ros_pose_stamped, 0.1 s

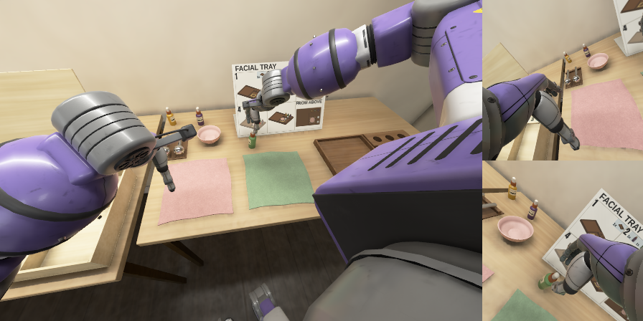R 553 -348 121, 0 0 -100, 97 -26 0, 48, tips 15 15 124, 21 78 125, 4 78 125, -12 79 122. L 445 -5 205, 0 0 -100, -100 0 0, 96, tips 15 12 123, 21 -106 124, 4 -106 125, -13 -107 122. Base. Head -32 51. Camera 147 -41 520, 54 -34 -77, -53 -85 0
right_pose: {position: {x: 0.5533, y: -0.3485, z: 0.1210}, orientation: {x: 0.793, y: 0.609, z: -0.001, w: 0.002}}
right_gripper: {position: 0.0476}
right_thumb: {thumb_x: 0.0152, thumb_y: 0.0154, thumb_z: 0.1243}
right_index: {index_x: 0.0210, index_y: 0.0780, index_z: 0.1251}
right_middle: {middle_x: 0.0041, middle_y: 0.0781, middle_z: 0.1254}
right_ring: {ring_x: -0.0124, ring_y: 0.0793, ring_z: 0.1217}
left_pose: {position: {x: 0.4446, y: -0.0047, z: 0.2045}, orientation: {x: -0.707, y: 0.707, z: 0.000, w: 0.000}}
left_gripper: {position: 0.0960}
left_thumb: {thumb_x: 0.0151, thumb_y: 0.0120, thumb_z: 0.1231}
left_index: {index_x: 0.0211, index_y: -0.1057, index_z: 0.1242}
left_middle: {middle_x: 0.0040, middle_y: -0.1063, middle_z: 0.1253}
left_ring: {ring_x: -0.0125, ring_y: -0.1069, ring_z: 0.1216}
base: {forward: 0.0000, left: 0.0000, turn_left: 0.000}
head: {pan: -0.559, tilt: 0.883}

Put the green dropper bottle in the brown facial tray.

right_pose: {position: {x: 0.5542, y: -0.3490, z: 0.1000}, orientation: {x: 0.793, y: 0.609, z: 0.000, w: 0.001}}
right_gripper: {position: 0.0480}
right_thumb: {thumb_x: 0.0153, thumb_y: 0.0150, thumb_z: 0.1243}
right_index: {index_x: 0.0210, index_y: 0.0782, index_z: 0.1252}
right_middle: {middle_x: 0.0040, middle_y: 0.0781, middle_z: 0.1254}
right_ring: {ring_x: -0.0125, ring_y: 0.0791, ring_z: 0.1217}
left_pose: {position: {x: 0.4446, y: -0.0047, z: 0.2044}, orientation: {x: -0.707, y: 0.707, z: 0.000, w: 0.000}}
